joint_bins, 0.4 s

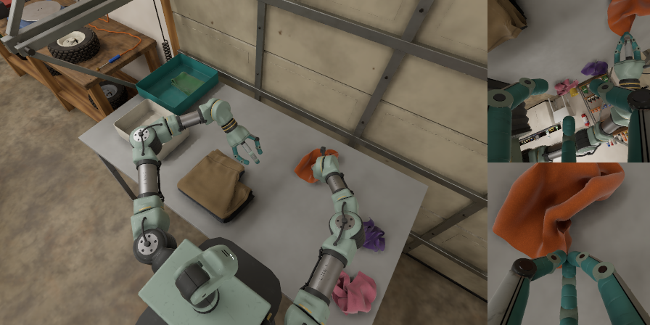R joints 94 3 -116 48 -102 60 -62, 738 -30 894, 44 9 -89, 9 -99 -5, 0, tips 0 -12 149, 6 3 149, -4 3 149. L joints 101 54 -95 86 -69 84 3, 533 208 1061, 1 -71 -71, 100 1 0, 59, tips 0 38 147, 32 -18 147, -33 -19 147. Torso joints 342. Base. Camera 3 -133 1959, 45 33 -83, 59 -81 0

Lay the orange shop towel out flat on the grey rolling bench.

132 131 131 132 132 133 134 0 128 128 128 127 128 127 129 127 127 128 128 128 128 128 128 128 106 128 128 128 128 128 128 128 128 128 128 128 128 128
